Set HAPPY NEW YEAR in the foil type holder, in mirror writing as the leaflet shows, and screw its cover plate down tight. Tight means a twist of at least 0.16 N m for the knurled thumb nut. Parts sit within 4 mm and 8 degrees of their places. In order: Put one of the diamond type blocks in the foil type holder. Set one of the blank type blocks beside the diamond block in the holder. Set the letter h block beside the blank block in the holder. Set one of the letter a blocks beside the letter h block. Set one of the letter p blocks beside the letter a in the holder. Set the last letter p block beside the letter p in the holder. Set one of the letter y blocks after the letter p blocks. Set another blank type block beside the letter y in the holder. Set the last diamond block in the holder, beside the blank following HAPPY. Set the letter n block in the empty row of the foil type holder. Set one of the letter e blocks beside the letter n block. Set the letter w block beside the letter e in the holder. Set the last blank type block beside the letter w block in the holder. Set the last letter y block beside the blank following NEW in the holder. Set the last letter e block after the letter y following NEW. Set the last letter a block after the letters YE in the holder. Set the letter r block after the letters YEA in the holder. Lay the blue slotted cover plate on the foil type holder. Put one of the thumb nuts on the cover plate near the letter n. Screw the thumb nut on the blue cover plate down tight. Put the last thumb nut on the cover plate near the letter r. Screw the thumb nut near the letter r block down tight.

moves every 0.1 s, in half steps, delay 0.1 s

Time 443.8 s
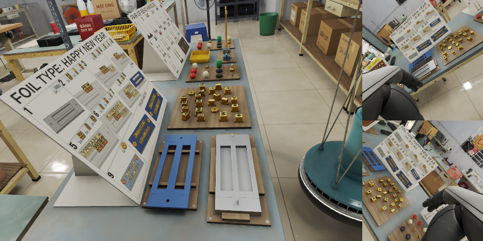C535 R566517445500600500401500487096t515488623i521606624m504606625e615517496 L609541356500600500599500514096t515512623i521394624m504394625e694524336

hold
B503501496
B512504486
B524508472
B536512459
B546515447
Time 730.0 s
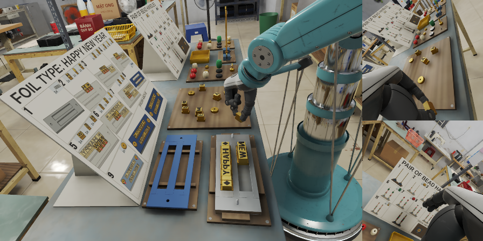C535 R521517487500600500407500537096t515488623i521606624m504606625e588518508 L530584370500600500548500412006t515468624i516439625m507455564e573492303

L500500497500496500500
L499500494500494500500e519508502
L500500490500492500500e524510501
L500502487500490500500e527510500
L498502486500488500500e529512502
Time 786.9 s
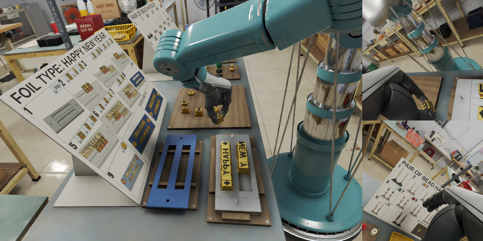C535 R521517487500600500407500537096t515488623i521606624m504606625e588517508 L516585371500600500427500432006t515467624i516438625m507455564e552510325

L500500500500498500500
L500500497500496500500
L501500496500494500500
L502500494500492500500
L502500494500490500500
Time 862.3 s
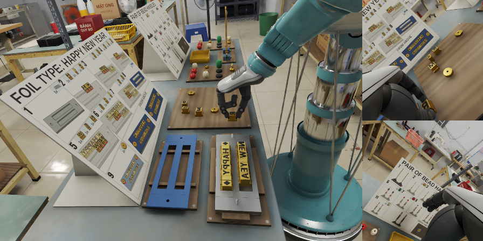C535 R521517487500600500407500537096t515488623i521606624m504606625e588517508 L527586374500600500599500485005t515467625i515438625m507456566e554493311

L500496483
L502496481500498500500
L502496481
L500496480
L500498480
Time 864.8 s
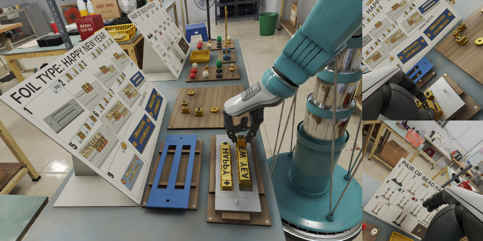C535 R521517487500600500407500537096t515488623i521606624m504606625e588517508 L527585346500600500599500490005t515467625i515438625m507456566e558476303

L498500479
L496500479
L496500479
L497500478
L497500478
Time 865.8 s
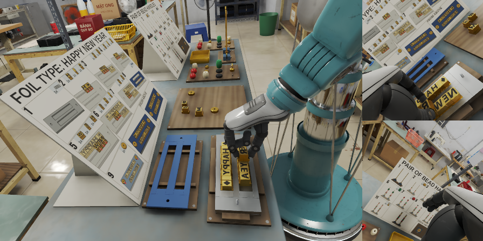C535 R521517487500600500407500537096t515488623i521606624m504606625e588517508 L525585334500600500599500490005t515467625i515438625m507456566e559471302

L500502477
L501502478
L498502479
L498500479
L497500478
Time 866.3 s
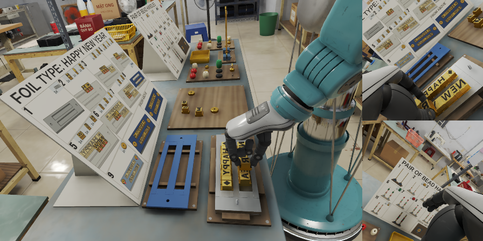C535 R521517487500600500407500537096t515488623i521606624m504606625e588517508 L525585329500600501599500490005t515467625i515438625m507456566e559470302

L495500476
L497498478
L500500480
L497500480
L497502480
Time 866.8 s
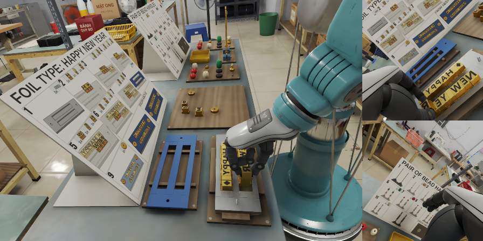C535 R521517487500600500407500537096t515488623i521606624m504606625e588517508 L524585323500600500599500490005t515467625i515438625m507456566e560469302

L498504483
L500506490
L499508494
L498508499
L499506502
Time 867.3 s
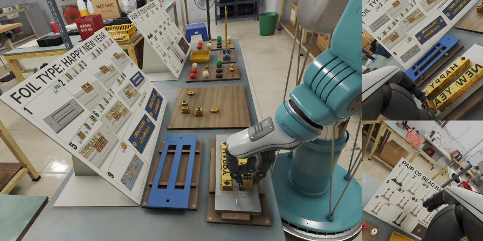C535 R521517487500600500407500537096t515488623i521606624m504606625e588517508 L524587320500600501599500490005t515467625i515438625m507456566e560470302

L498504499
L498504499
hold
L502502501
hold
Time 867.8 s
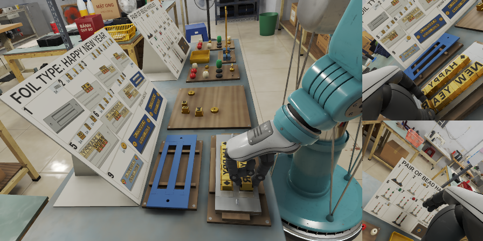C535 R521517487500600500407500537096t515488623i521606624m504606625e588517508 L524588320500600500599500490005t515467625i515438625m507456566e560471302

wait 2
L500500500
L498502499
L497502500500502497500
L499502502
L500502503500502500500
L500500503500502500500
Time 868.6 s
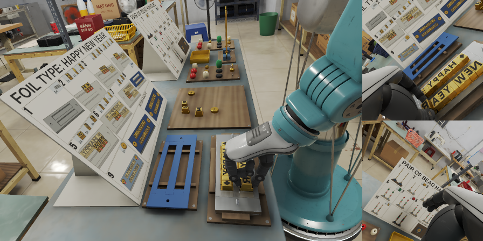C535 R521517487500600500407500537096t515488623i521606624m504606625e588517508 L524588320501600500599499489005t515467625i515438625m507456566e560471302

hold
hold
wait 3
L497500500
hold
hold
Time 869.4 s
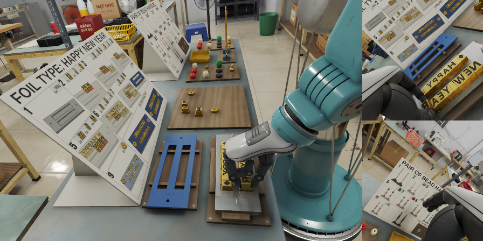C535 R521517487500600500407500537096t515488623i521606624m504606625e588517508 L523588320501600500599499488005t515467625i515438625m507456566e559471302

L500498500
hold
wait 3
L503500500
hold
hold
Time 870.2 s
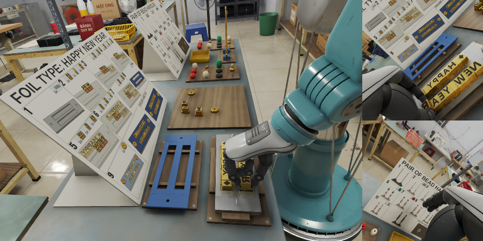C535 R521517487500600500407500537096t515488623i521606624m504606625e588517508 L524588320501600500599499488005t515467625i515438625m507456566e559471302

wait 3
L499502502
L500502503
L500504503
hold
L499504502
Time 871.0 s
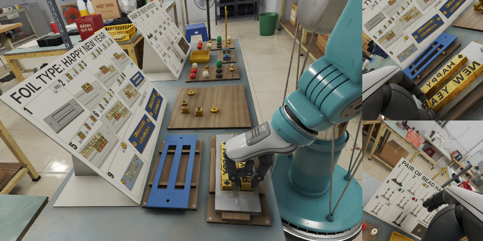C535 R521517487500600500407500537096t515488623i521606624m504606625e588517508 L524589320501600500599499488005t515467625i515438625m507456566e559472302

L499504502
L500504500
hold
L500502500
hold
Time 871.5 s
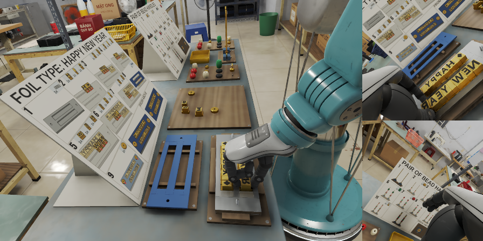C535 R521517487500600500407500537096t515488623i521606624m504606625e588517508 L524590320501600500599499488005t515467625i515438625m507456566e559473302

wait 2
Lt500496499i500503499
L500500500t499500500i500501500
Lt500501500i500499500
Lt500502500i500498500
Lt500502500i500498500
L501500498i500498500
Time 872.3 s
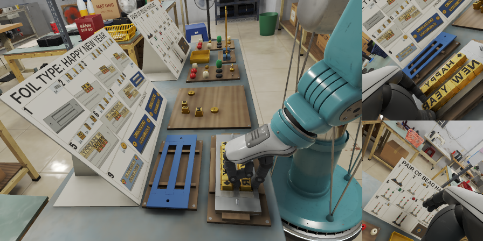C535 R521517487500600500407500537096t515488623i521606624m504606625e588517508 L524590320501600500599499488008t515469625i515436625m507456566e559473302

hold
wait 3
L500496500
L498492499
L498488499t501502500m500500502
L499484502i500501500m500499504
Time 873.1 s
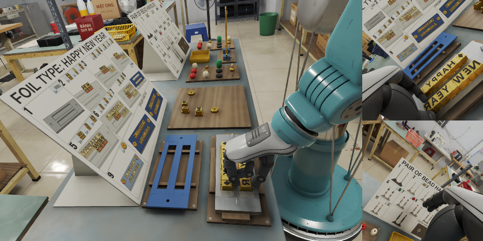C535 R521517487500600500407500537096t515488623i521606624m504606625e588517508 L524589320501600500599499488010t514470625i515435625m507456566e559472302

L500482503m499500504
L500478500m499499504
L496478502m500500502
L491482506t500502500i500498500m500500502
L480488513m500500502
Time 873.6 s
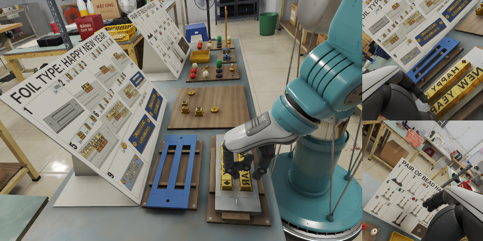C535 R521517487500600500407500537096t515488623i521606624m504606625e588517508 L523583321501600500599499488012t515472625i515435625m506456571e559466301

L470492517m500500502
L462496521t500504499i500496500m500500502
L458498523t500502500i500498500
L454500525t500506500i500494500m500501501
L452500527t500502500i500498500
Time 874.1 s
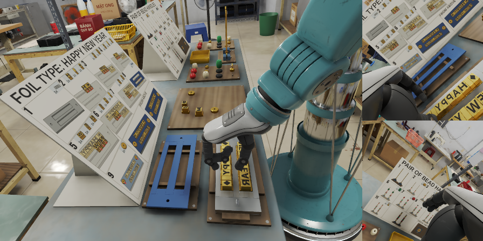C535 R521517487500600500407500537096t515488623i521606624m504606625e588517508 L513582326501600500599499488018t515476625i516430625m506456574e558469302

L455502526t500507500i499494500
L453500522t500502500i499499500
L454500525t500506500i500494500
L454500525t500501500i500499500
L455500526500500503500t500506500i500494500
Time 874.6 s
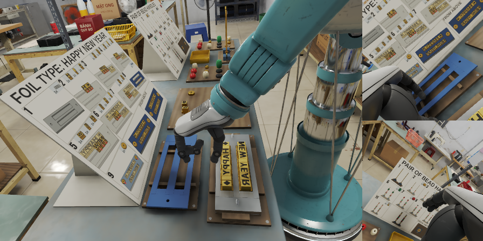C535 R521517487500600500407500537096t515488623i521606624m504606625e588517508 L500582333501600500599499488027t515482625i515424626m506457574e556475304

L455498524t500502500i500499500
L459500522t500506500i500494500
L464502518t500501500i500499500
L476504512t500506500i500494500
L487506508
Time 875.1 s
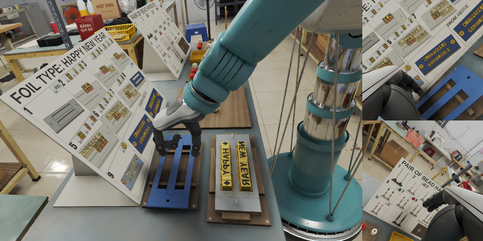C535 R521517487500600500407500537096t515488623i521606624m504606625e588517508 L491582338500600501599500488034t515487625i515420626m506457574e554479306

hold
L499502502
hold
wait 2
Lt501503500i501497500m500500504
Lt501509501i502490501m499498521
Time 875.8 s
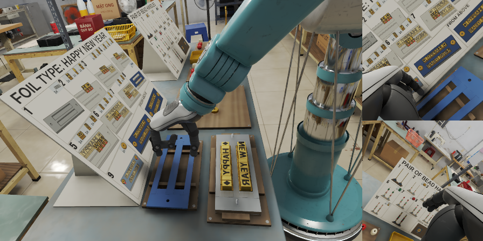C535 R521517487500600500407500537096t515488623i521606624m504606625e588517508 L490583339500600500599500488041t515492625i515415626m506457575e553481307

Lt500516500i504486501m498478542
Lt500517498i505484498m498445544
Li504489498m499447528
Lt500506498m500461508
Lm500482500
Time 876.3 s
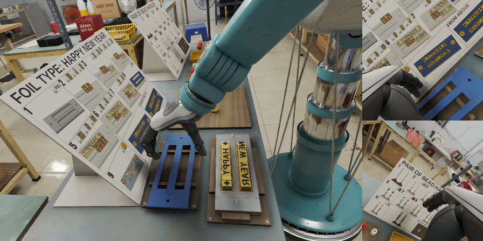C535 R521517487500600500407500537096t515488623i521606624m504606625e588517508 L490583339500600500599500488095t515511623i521395624m504406626e553481307

hold
hold
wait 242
Lt500494502i500506502m500504500
L500502500m500505500
L500506500i500505501e492500504
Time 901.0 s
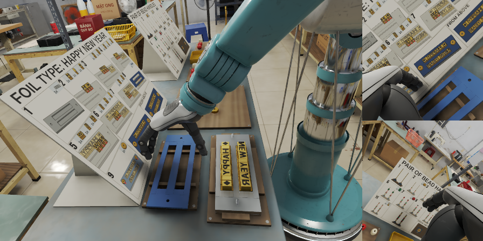C535 R521517487500600500407500537096t515488623i521606624m504606625e588517508 L490583339500600500599500488096t515511623i521395625m504394626e553481307

L499510502t500497501i501500500m500499500
L496510502t500494501i500501500m500499500
L498512499t500501500i500499500
L500512497t500499500i500502500m500502500
L500512497t500497501i500504501m500503500
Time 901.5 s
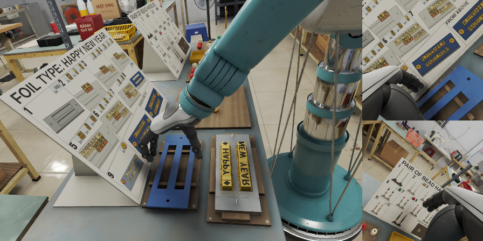C535 R521517487500600500407500537096t515488623i521606624m504606625e588517508 L489586339500600500599500488092t515505625i521399626m504397626e551483309

L498512499
L496512499m500502500
L497512500t500498500
L498512499
L498512499
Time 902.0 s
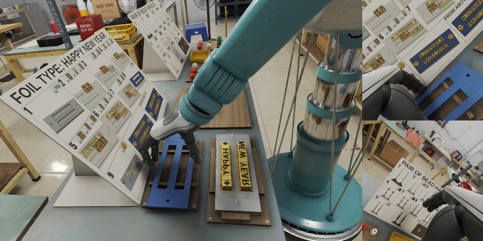C535 R521517487500600500407500537096t515488623i521606624m504606625e588517508 L489589339500600500599500488084t515500626i521404627m504400626e551485310

L498510499t500507499i500496499
L500508500
L502508501i500497499
L500506503
L499504502
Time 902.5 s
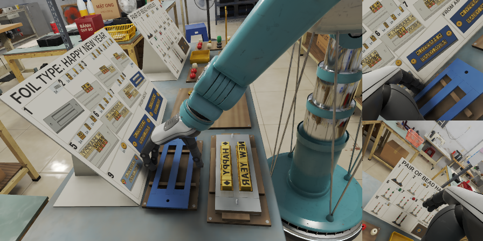C535 R521517487500600500407500537096t515488623i521606624m504606625e588517508 L489592339500600500599500488091t515506625i521400626m504400626e551487311

hold
hold
hold
L500502500
L500504500t500499500i500502500m500502500
Lt500493500i500508500m500508500
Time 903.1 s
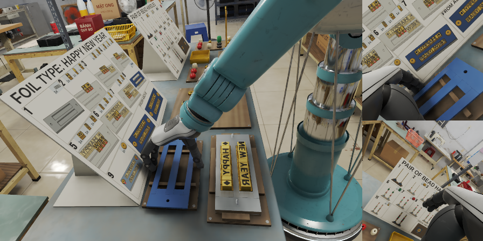C535 R521517487500600500407500537096t515488623i521606624m504606625e588517508 L489592339500600500599500488091t515506625i521401626m504401626e551488311

Lt500489500i500511500m500512500
Lt500490500i500510500m500512500
Lt500500499i500498500m500500499
Lt500496501i499500500m500499500
Lt500489502i500504501m500501500
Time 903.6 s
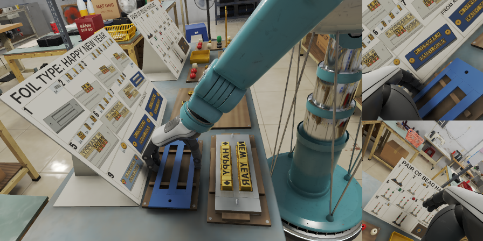C535 R521517487500600500407500537096t515488623i521606624m504606625e588517508 L489593339500600500599500488078t515501624i521407626m504408625e551488311

Lt500485501i500509500m500505500
L498500499t500487501
hold
Lm500505500
hold
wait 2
